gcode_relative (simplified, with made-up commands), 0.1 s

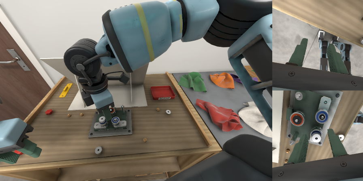R 445 7 988, 0 0 -100, -97 -25 0, 41. L 376 224 991, 0 0 -100, -7 -100 0, 41. Base. Camera 203 -27 1288, 71 -25 -66, -33 -94 0

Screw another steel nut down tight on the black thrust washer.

T1 G91 G1 X-1.0 Y-24.5 Z-1.9 A0.0 B0.0 C7.3 S41.1
T2 G91 G1 X-1.0 Y-26.0 Z-5.6 A0.1 B0.0 C7.8 S40.9
